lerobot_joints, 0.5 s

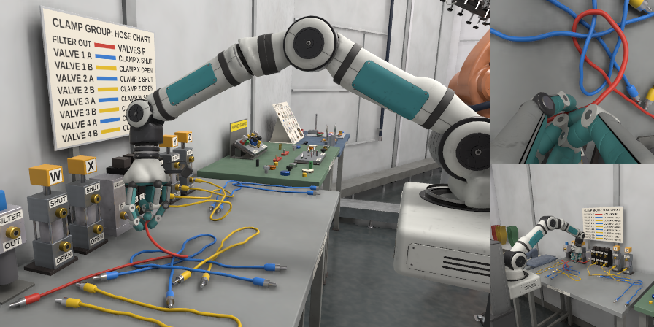R joints -9 52 65 15 69 -48, 698 163 70, -14 22 -97, 64 76 8, 12, tips 0 -7 146, -20 7 93, 16 22 147, -5 7 147, 12 4 124. Torso joints 670. Base. Camera 159 806 393, 40 -89 -22, -91 -41 1
{"j1.pos": -9.1, "j2.pos": 51.8, "j3.pos": 65.5, "j4.pos": 14.8, "j5.pos": 69.3, "j6.pos": -47.6, "grip.pos": 8, "thumb_x.pos": 0.0, "thumb_y.pos": -6.6, "thumb_z.pos": 145.6, "index_x.pos": -19.9, "index_y.pos": 6.8, "index_z.pos": 93.1, "middle_x.pos": 15.6, "middle_y.pos": 21.5, "middle_z.pos": 146.6, "ring_x.pos": -5.1, "ring_y.pos": 7.2, "ring_z.pos": 146.8, "little_x.pos": 12.4, "little_y.pos": 3.8, "little_z.pos": 124.4, "t1.pos": 670.4, "forward.pos": 0.0, "left.pos": 0.0, "turn_left.pos": 0.0}

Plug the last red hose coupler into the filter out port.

{"j1.pos": -8.8, "j2.pos": 48.7, "j3.pos": 67.2, "j4.pos": 14.2, "j5.pos": 72.2, "j6.pos": -52.5, "grip.pos": 7, "thumb_x.pos": 0.0, "thumb_y.pos": -6.3, "thumb_z.pos": 145.7, "index_x.pos": -20.0, "index_y.pos": 6.7, "index_z.pos": 93.9, "middle_x.pos": 15.8, "middle_y.pos": 21.2, "middle_z.pos": 146.3, "ring_x.pos": -4.9, "ring_y.pos": 6.7, "ring_z.pos": 146.6, "little_x.pos": 12.7, "little_y.pos": 3.6, "little_z.pos": 124.0, "t1.pos": 670.4, "forward.pos": 0.0, "left.pos": 0.2, "turn_left.pos": 0.0}
